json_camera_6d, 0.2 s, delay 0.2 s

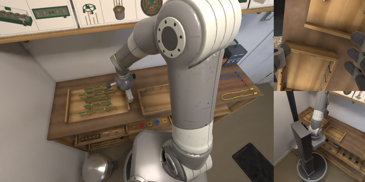R -69 10 798, 0 53 85, -41 -77 49, 101, tips 0 -63 176, 30 62 178, 0 61 178, -30 61 178. Base. Head 5 58. Camera 885, 0 -53 -85
{"arm": {"position": [-0.069, 0.010, 0.798], "rotation": [-0.910, 0.351, -0.220, -0.414, -0.769, 0.486], "gripper": 0.101, "thumb": [0.000, -0.063, 0.176], "index": [0.030, 0.062, 0.178], "middle": [0.000, 0.061, 0.178], "ring": [-0.030, 0.061, 0.178]}, "base": [0.000, 0.000, 0.000], "head": [0.088, 1.012]}

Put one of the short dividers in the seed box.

{"arm": {"position": [-0.109, 0.009, 0.811], "rotation": [-0.927, 0.320, -0.195, -0.375, -0.787, 0.490], "gripper": 0.090, "thumb": [0.000, -0.059, 0.176], "index": [0.030, 0.054, 0.178], "middle": [0.000, 0.053, 0.178], "ring": [-0.030, 0.053, 0.178]}, "base": [0.000, 0.000, 0.000], "head": [0.090, 1.012]}
